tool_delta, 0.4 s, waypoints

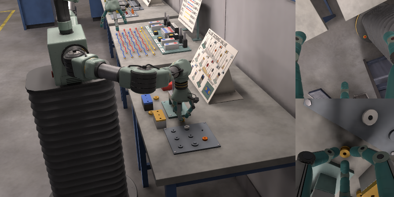R 99 831 1428, 0 100 0, -98 0 -17, 22, tips 0 -19 145, 17 9 146, -16 9 146. L -232 540 2026, 0 100 0, 25 0 -97, 142, tips 0 82 147, 71 -41 147, -71 -41 147. Base. Camera 864, -3 45 89, 100 7 0

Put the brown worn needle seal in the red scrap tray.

R482500336500500500511t500495501i504503501m495503501 L499500500 B500500500
